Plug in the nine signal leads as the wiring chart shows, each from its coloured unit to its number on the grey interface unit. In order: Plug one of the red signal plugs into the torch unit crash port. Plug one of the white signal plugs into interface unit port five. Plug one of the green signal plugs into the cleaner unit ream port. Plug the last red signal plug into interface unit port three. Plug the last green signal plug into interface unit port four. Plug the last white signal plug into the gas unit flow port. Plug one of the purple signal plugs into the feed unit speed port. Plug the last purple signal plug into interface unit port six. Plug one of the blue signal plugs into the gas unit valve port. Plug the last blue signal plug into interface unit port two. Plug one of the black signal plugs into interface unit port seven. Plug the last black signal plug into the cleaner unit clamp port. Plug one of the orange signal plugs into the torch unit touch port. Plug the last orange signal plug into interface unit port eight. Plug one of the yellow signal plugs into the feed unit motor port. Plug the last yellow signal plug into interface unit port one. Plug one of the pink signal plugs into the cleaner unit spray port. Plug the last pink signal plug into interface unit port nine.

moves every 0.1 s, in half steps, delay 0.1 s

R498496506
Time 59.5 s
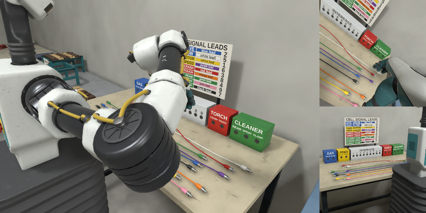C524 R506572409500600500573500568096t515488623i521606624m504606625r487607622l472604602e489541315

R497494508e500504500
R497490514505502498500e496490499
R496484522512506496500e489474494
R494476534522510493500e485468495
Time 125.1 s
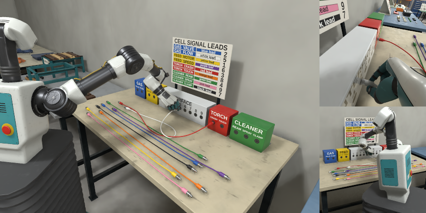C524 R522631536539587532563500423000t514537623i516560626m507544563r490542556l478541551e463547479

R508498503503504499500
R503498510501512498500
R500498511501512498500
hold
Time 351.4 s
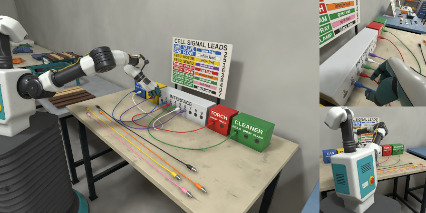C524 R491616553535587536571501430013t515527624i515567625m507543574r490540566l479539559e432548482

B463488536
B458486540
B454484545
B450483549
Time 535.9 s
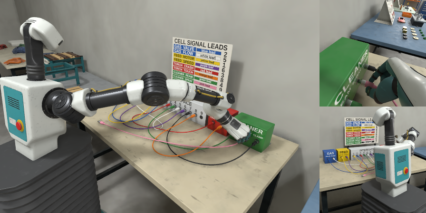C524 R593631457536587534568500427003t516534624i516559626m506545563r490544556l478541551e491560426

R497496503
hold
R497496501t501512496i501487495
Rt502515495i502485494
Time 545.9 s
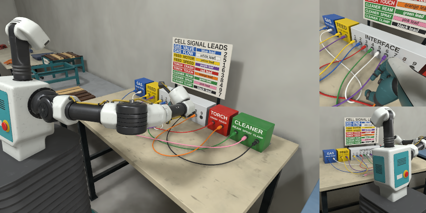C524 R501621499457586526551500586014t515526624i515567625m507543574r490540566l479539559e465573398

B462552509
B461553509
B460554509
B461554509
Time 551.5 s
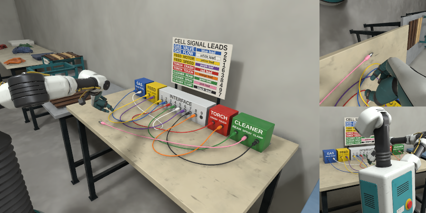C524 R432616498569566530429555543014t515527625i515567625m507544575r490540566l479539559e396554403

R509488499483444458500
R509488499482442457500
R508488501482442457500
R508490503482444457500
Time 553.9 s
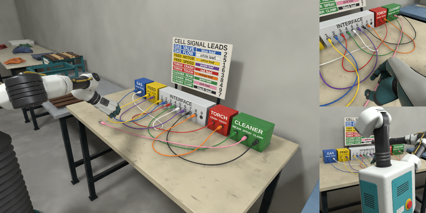C524 R437621498503584555599506485014t515527625i515567625m507544575r490540566l479539559e395554402

hold
hold
hold
R497496501
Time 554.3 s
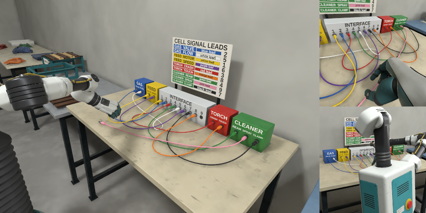C524 R437622497504587550600500492014t515527625i515567625m507544575r490540566l479539559e396555401

hold
hold
hold
B498498502
B495495505
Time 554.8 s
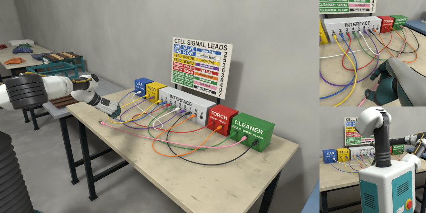C524 R437622497504586550600500492014t515527625i515567625m507544575r490540566l479539559e396554401

B493493509
B491490511
B489488514
B486485517
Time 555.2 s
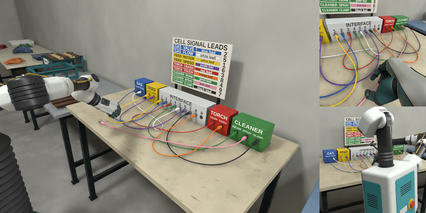C524 R437621497503586550600500494014t515527625i515567625m507544575r490540566l479539559e398555400

B484483519
B482481522
B481479524
B479477527
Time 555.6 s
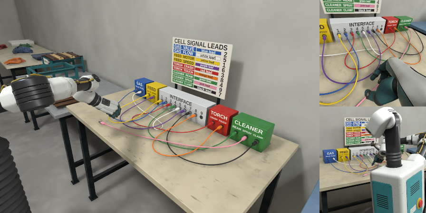C524 R436622497500586550600500500014t515527625i515567625m507544575r490540566l479539559e404555398

B477475528
B475473531
B474471533
B472469535
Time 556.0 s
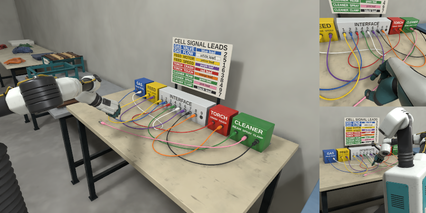C524 R436622497496586550600500509014t515527625i515567625m507544575r490540566l479539559e413555395

B470467537
B470467538
B469465540
B468464540
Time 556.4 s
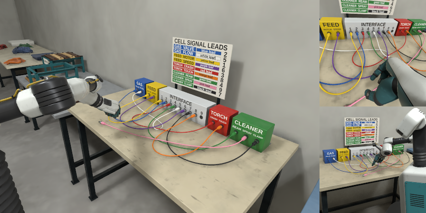C524 R435622497490586549598500519014t515527625i515567625m507544575r490540566l479539559e423554394

B466462542
B466463542
B466462543
B465461544
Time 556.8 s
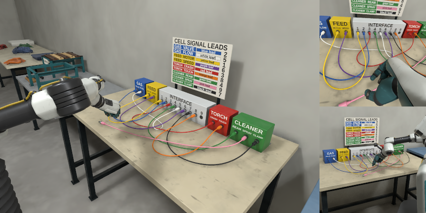C524 R434622497484586548595500531014t515527625i515567625m507544575r490540566l479539559e435554393

B466461544
B465460545
B465460544
B465461544
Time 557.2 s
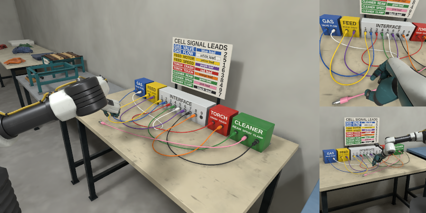C524 R433622497478587545590500543014t515527625i515567625m507544575r490540566l479539559e448554393

B466461543
B466462542
B466463542
B467464541
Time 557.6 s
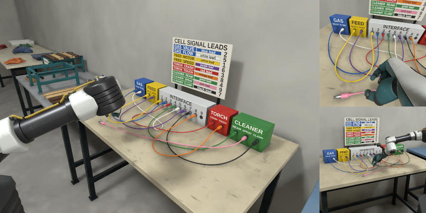C524 R433622496473586542584500554014t515527625i515567625m507544575r490540566l479539559e460554396

B468464540
B470466539
B471467538
B472469536
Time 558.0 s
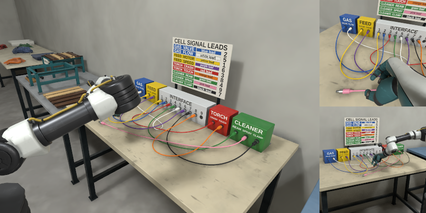C524 R432622496468586539577500564014t515527625i515567625m507544575r490540566l479539559e471554399

B473470534
B475472531
B476474529
B478477527
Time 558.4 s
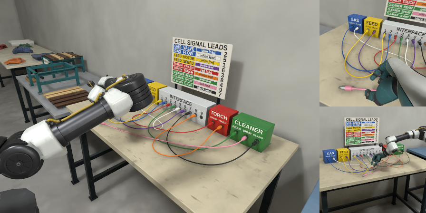C524 R432621496464586535571500571014t515527625i515567625m507544575r490540566l479539559e479554403

B479478525
B482480523
B484483520
B486485517
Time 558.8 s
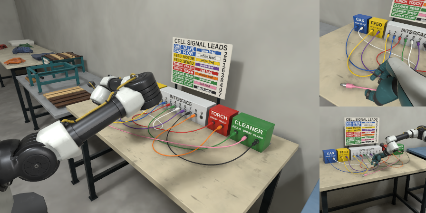C524 R431621495462586533565500576014t515527625i515567625m507544575r490540566l479539559e485554406

B488487514
B491490512
B493492509
B495495506
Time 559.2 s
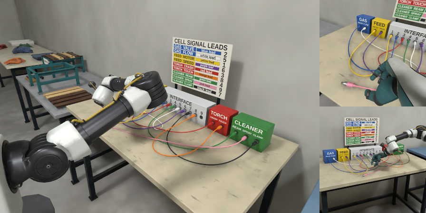C524 R431622495461586531562500578014t515527625i515567625m507544575r490540566l479539559e488554408

B497497503
hold
hold
hold
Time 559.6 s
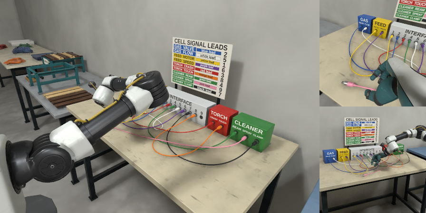C524 R431621495460586531562500579014t515527625i515567625m507544575r490540566l479539559e489554408

R484506514500498500500t500505499i500497500m499500499
R470516530500494500500t500502500i500498500
R455526543500492500500t500506499i500496499r500500499
R450530550500490500500t500499500i500499500r499500500
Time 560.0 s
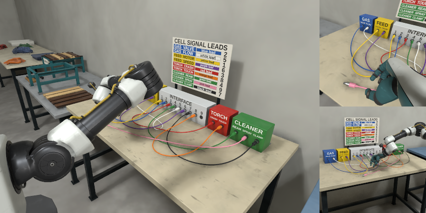C524 R427624499460587530560500580010t515530624i515565625m506544574r490540566l479539559e474541415

R456534546500490500500
R464538536502492501500m500500501
R478540520
R491538507
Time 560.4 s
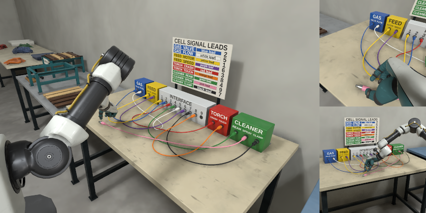C524 R419633508458587527554500584011t515529624i515565625m506544574r490540566l479539559e455539424

R500530500500500500500
R501526498
R499520497
R499518497
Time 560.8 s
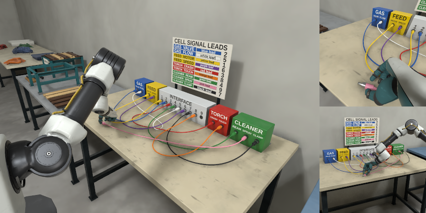C524 R418640509458587527554500584011t515529624i515565625m506544575r490540566l479539559e451541427

R499508497
hold
hold
hold
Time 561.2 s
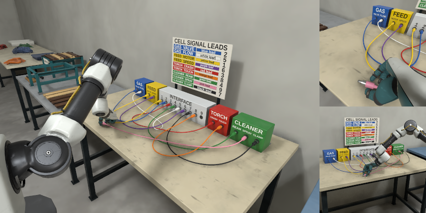C524 R418641509458587527554500584010t516529624i516564625m506544575r490540566l479539559e450541428

Rt499505500i500495500
hold
Ri500495500
Rt499505500i501494500
Rt499504499i500496499m500500499
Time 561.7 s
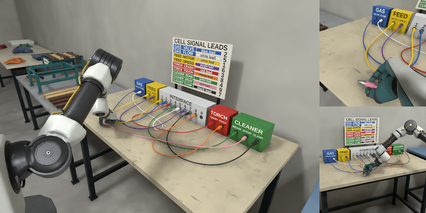C524 R418641509458587527554500584005t516532625i516560626m506544575r490540566l479539559e450541428

Rt500513496i502487496m500500497r500500498l500500499
Rt501521492i503480491r501500497l500500497
Rt501525490i504478490m500500497l501500497
Rt501525490i504477490m500500497r500500497
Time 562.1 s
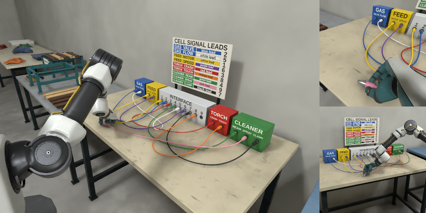C524 R418641509458587527554500584003t516534624i516558625m506544572r490540564l479539557e450541428

Rm500500497r500500497l501501498
R501498498m500500497l501501498
R501496498t502524490i501477489m500500497r500500497l500500498
Rm500500497r500500497l500500498
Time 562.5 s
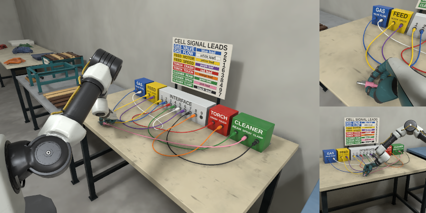C524 R418641509458587527554500584002t516534624i518558626m506544568r490540561l479540555e450541428

hold
Rt503522492i504479492m500500497r500501497l500501498
R499494497i504480492
Rt502515495i502487495m500500497l500501498
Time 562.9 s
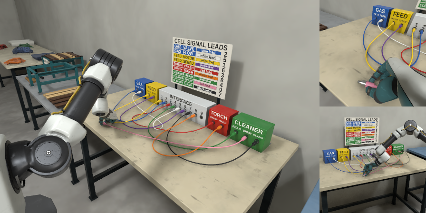C524 R418641509458587527554500584002t516534624i519558626m506544565r491541557l479540552e450541428

Rt502511497i499489496m500501498r499501499l500501499
Rt503511497
Rr499502499
hold
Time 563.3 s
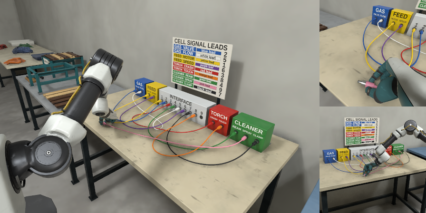C524 R418641509458587527554500584004t516534625i516559626m506545563r490542556l478541551e450541428

hold
R499480496
R502460494
R509440493502506501500
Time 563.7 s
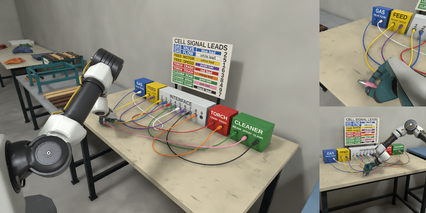C524 R419638509458587527554500584004t517534625i516559626m506545563r490543556l478541551e453540426

R523436489500514500500
R552448479500534500500
R582468468499554502500
R600482464500566500500t501515495i502487495
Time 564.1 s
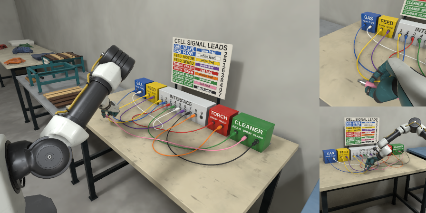C524 R429628506465586536572500570004t517534625i516559626m506545563r490543556l478541551e464538419

R606488466500570500500t501517494i503484494
R606490466500574500500t501519493i503482493
R601490467500574500500t502522492i504480492
R601486468499574497500t502524491i504478491
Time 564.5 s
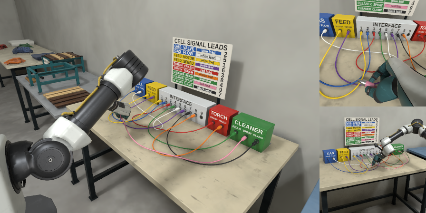C524 R451626500485586549596501527003t517534624i516558625m506545563r490543556l478541551e472541416

R603486469499574497500t502525490i504477490
R601486468499574497500t502524490i502476489
R601488467501574498500
R605486470501574498500
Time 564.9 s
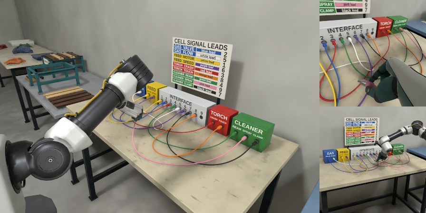C524 R472624494511586549597501477002t517535624i516559625m506545563r490543556l478541551e476545416

R606484470500572500500
R592486476500558500500
R569490480501544498500
R539492486499524497500t502520492i504479491
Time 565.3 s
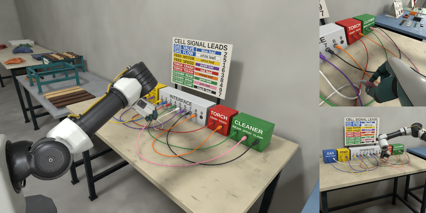C524 R491622489529587540580501440002t517535624i516559626m506545563r490543556l478541551e479550416

R513492492501510498500t501513496i502486495
R501494496t501510497i502489496
hold
Rt501512496
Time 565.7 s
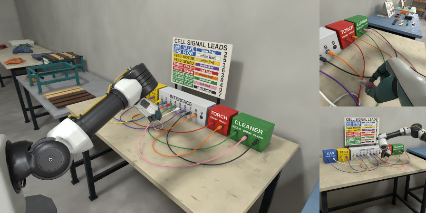C524 R493622488532586539577501436004t517534625i516559626m506545563r490543556l478541551e479550416

Ri501489496
B500499500
B503491495
B508477486
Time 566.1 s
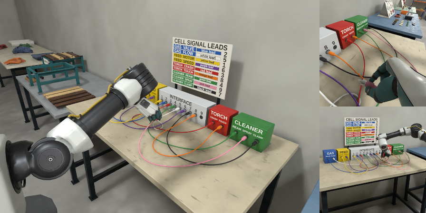C524 R494621488532586539577500436003t517534624i516559625m506545563r490543556l478541551e480550417

B514463477
R509508505497500501500 B517454472
B518450470
B516453471
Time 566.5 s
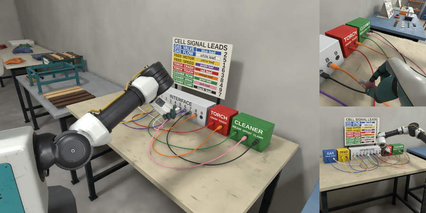C524 R520623495534587536572500431003t517534624i516559625m506545563r490543556l478541551e499551425

B512464478
B507480487
hold
R490488492
